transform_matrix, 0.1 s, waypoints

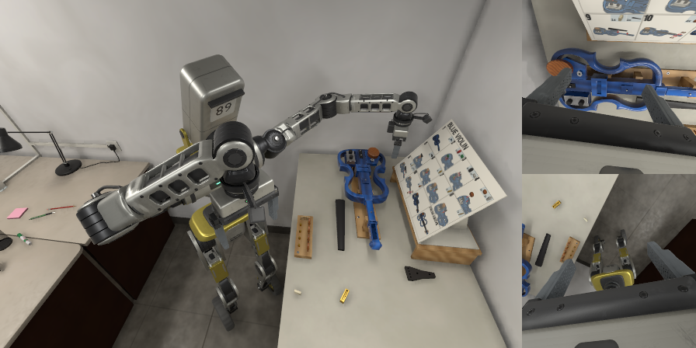R 397 -73 495, 0 0 -100, 0 -100 0, 110. L 251 707 259, -3 10 -99, 56 -82 -10, 108. Base. Camera 705 -202 931, -66 37 -66, 55 83 -9
right matrix: 1.000 0.000 0.000 0.397 0.000 -1.000 0.000 -0.073 0.000 0.000 -1.000 0.495; gripper: 0.110
left matrix: 0.829 0.558 -0.029 0.251 0.558 -0.823 0.104 0.707 0.034 -0.102 -0.994 0.259; gripper: 0.108
base: 0.000 0.000 0.000

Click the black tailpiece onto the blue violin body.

right matrix: 1.000 0.000 0.001 0.397 0.000 -1.000 0.000 -0.073 0.001 0.000 -1.000 0.495
left matrix: 0.827 0.562 -0.028 0.253 0.561 -0.821 0.106 0.706 0.036 -0.103 -0.994 0.258
base: 0.000 0.000 -0.123
